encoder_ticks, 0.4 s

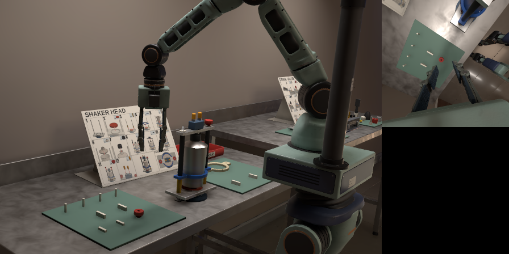R joints -38 30 -12 102 8 49 66, 463 230 234, 0 -1 -100, -69 -72 1, 46. Torso joints 442. Base. Camera -506 1276 619, 60 -77 -22, -78 -63 7
1619,2395,1908,3209,2136,2602,2798,46,442,0,0,2048

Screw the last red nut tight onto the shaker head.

1675,2520,2029,3186,2066,2488,2452,46,442,0,0,2048
